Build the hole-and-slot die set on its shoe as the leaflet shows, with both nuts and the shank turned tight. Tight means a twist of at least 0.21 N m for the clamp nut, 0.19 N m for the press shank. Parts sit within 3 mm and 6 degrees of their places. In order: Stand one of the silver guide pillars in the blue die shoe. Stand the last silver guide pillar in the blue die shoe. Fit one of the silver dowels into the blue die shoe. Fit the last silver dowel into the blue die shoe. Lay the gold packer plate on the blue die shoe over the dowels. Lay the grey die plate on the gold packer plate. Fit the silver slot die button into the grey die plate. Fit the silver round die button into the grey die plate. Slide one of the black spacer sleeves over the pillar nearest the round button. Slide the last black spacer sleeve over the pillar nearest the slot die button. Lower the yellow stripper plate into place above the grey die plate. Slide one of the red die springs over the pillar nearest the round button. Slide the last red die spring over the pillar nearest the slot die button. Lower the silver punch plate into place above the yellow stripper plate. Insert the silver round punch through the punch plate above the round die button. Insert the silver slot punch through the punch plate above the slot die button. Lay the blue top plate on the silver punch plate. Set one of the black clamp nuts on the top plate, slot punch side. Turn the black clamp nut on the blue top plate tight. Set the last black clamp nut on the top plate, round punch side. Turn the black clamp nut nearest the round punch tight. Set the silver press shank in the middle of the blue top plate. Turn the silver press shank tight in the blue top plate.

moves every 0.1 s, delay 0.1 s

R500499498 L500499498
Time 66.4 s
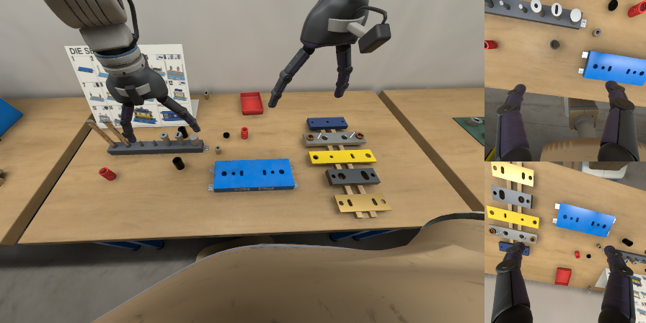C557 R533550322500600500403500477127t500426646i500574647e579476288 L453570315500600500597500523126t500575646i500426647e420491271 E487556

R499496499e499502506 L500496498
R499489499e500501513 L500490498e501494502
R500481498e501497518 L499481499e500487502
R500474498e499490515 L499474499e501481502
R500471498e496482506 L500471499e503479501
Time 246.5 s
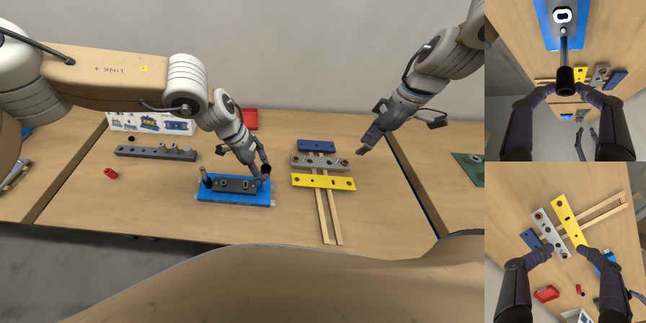C557 R586590323500600500441500419036t500473646i500526647e621508285 L516604310552585495509500600026t500522645i500480646e431525293 E491556

L499528499
L499529499
L498529498
L499528498
L499528499
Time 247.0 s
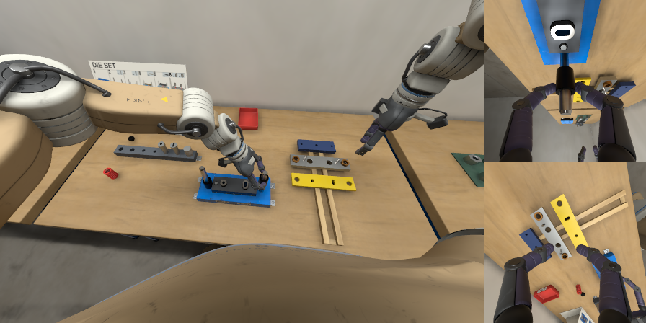C557 R586590323500600500441500419036t500473646i500526647e621508285 L516619310552585495509500600026t500522645i500480646e433536293 E491556

L499525499e508517499
L499519498e507512499
L499511498e504508499
L498504499e501503499
hold
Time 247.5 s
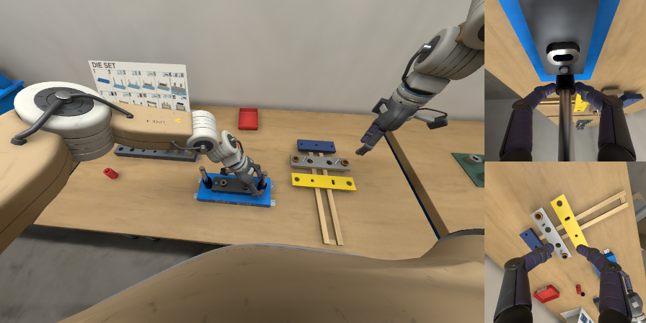C557 R586590323500600500441500419036t500473646i500526647e621508284 L517631310552585495509500600026t500522645i500480646e435543293 E491556

hold
L499499499
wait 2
Lt500492497i500512496
Lt500501500i500501500
Lt500502500i500498500
Lt500504500i500496500
Lt500507500i500493500
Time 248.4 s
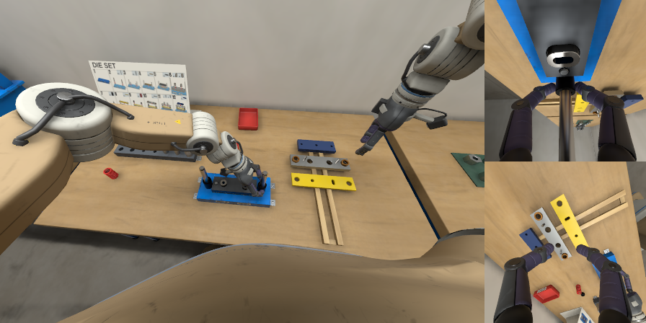C557 R586590323500600500441500419036t500473646i500526647e621508285 L516632310552585495509500600029t500524645i500478646e435543293 E491556

Li500492500
Li500495500
Li500498500
hold
hold
Rt500488500i500512500 L499491499
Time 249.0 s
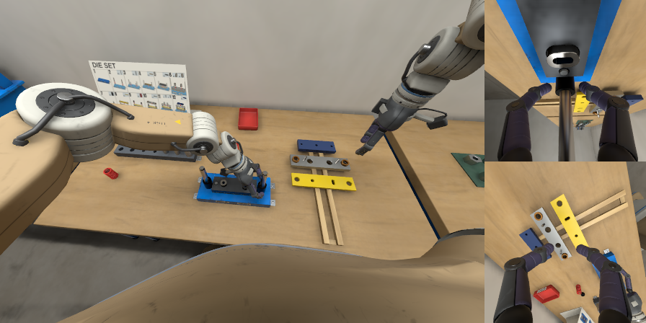C557 R586590323500600500441500419036t500473646i500526647e621508285 L516632310552585495509500600044t500531646i500470646e435544293 E491556

Rt500485500i500515500 L499482499
L499472499
R499499499 L499467498
R498505498500497500500 L499465499
R496514497500494500500 L499464499
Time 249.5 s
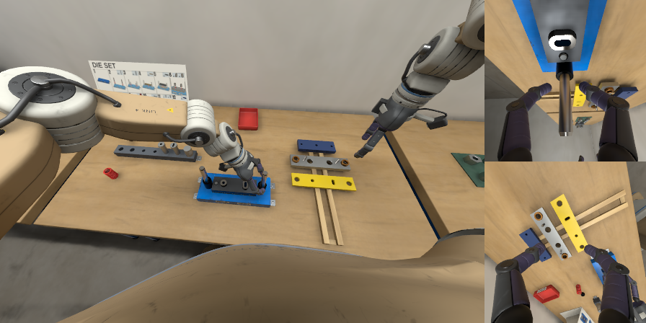C557 R586590323500600500441500419065t500459646i500540647e621508285 L516622310552585496509500600044t500531646i500470646e433537293 E491556

R493528497500489500500 L500465499
R491539496500484500500 L499465498
R490545495500481500500 L493463498499499500500
R490547495501480500500e496528516 L485463497499497501500
R489548495501480500500e496535516 L469474494498494504500
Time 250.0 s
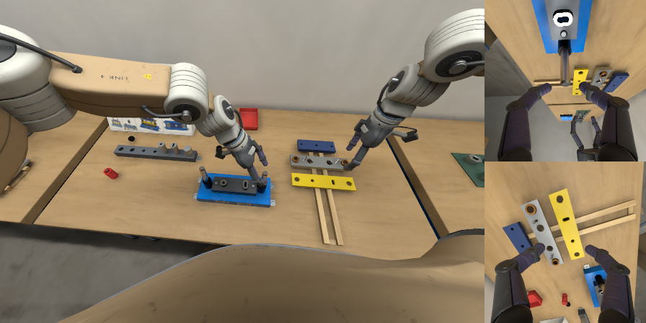C557 R583606322500600499461499408066t500459646i500541647e619515290 L515604310552585496508500600044t500531646i500470646e429525293 E491556

R490548495501481500500e496538514 L454486491497490506500e467481493
R492543496501484501500e496535510 L446493490497488506500
R494536497501489501500e496530507 L444495490497488507500
R496524498501494500500e497521505 L445495490496488507500
R499514498e498512504 L448496491496489507500
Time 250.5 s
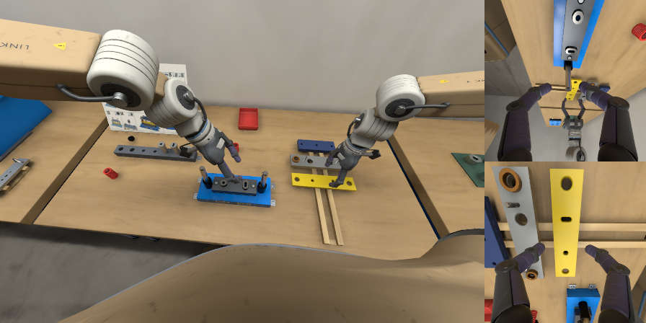C557 R579630320500600499489499401066t500459646i500541647e617531297 L494596306545589501491503600044t500531646i500470646e412516288 E491556

R500506499 L466498494497493505500
L486499497499497502500
hold
L500499499
L496498498500499501500
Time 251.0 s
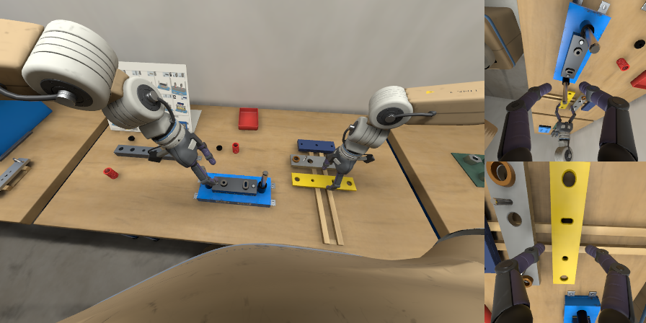C557 R579634320500600500492500400066t500459646i500541647e617534297 L479595304539592503479506598044t500531646i500470646e403513284 E491556

L477497496499495503500
L460496493498491505500
L467497494
hold
R500499499
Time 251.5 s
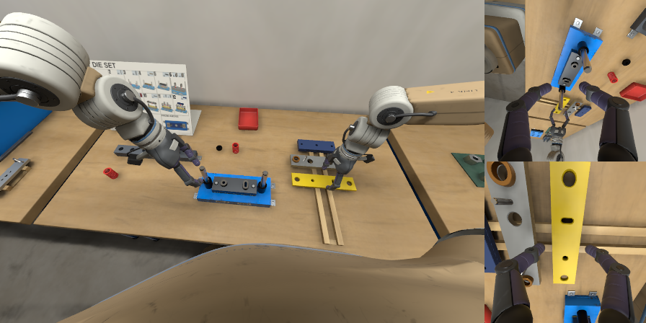C556 R579634320500600500492500400066t500459646i500541647e617534297 L468594303535594504471506595044t500531646i500470646e396512280 E491556

L501499499
hold
L499499498500499500500
R499501498 L487498496499497501500
R499506498 L466496494498492504500
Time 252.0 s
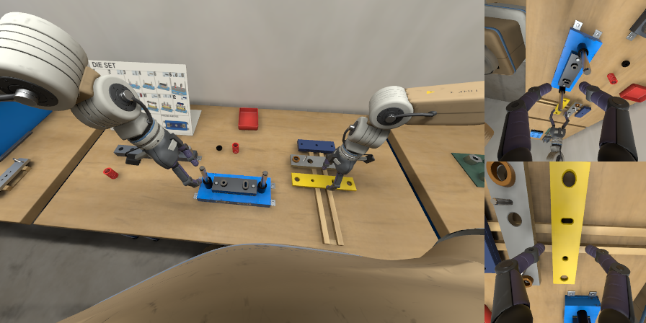C557 R579634320500600500491500400066t500459646i500541647e617534297 L468595303534594504471507595044t500531646i500470646e396512280 E491556

R499510499 L450495492497489506500e473492478
R499514499501500500500 L444495490497488507500e472492475
R500514498 L444495490497487507500e473494474
R500511498 L446495491497487507500
R500506499 L456496493497490506500
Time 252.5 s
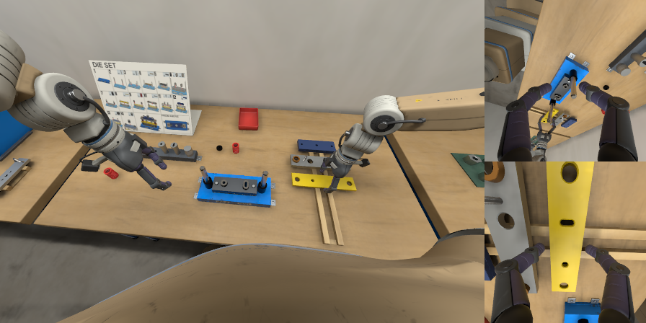C556 R579640320500600500492500400066t500459646i500541647e616538298 L445593299525597505453507588044t500531646i500470646e383509269 E491556

L478498495
L494499498
R501499499 L500499499
hold
Rt500505500i500495500 L488498497500497502500
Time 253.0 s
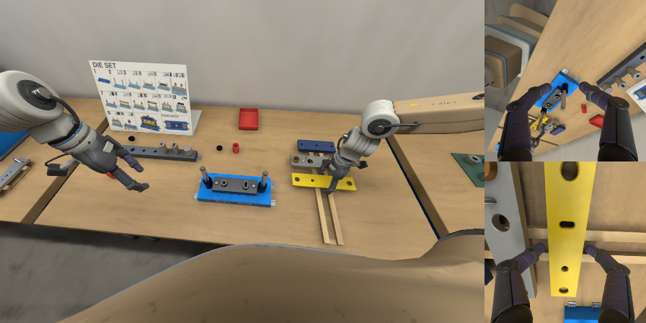C556 R579642320500600500492500400066t500459646i500541647e616539298 L434592297519598505445507583044t500531646i500470646e378509263 E491556

L467496494499492504500
Rt500505500i500495500 L451495492498489506500
Rt500505500i500495500 L445495491497488507500e484500476
Rt500505500i500495500 L444496491496487507500e488496476
Rt500500501i500499500 L446495491497487507500e491495478
